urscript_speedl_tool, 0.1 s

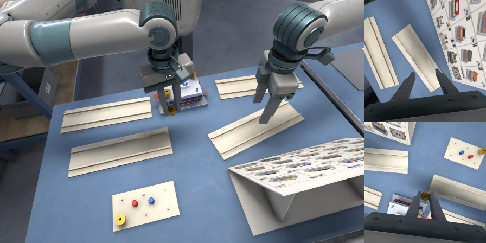R -56 458 363, 0 100 -1, -92 0 -38, 27. L 215 474 363, 0 100 0, 1 0 -100, 68. Base. Camera 603, -4 82 57, 100 5 0

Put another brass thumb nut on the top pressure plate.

speedl(in_tool([-0.050, -0.171, -0.030, -0.01, -0.08, -1.60]), a=5) # right
rq_move(255) # right
speedl(in_tool([0.000, 0.000, 0.000, 0.00, 0.00, 0.00]), a=5) # left
rq_move(120) # left
set_base([0.000, 0.000, 0.00])
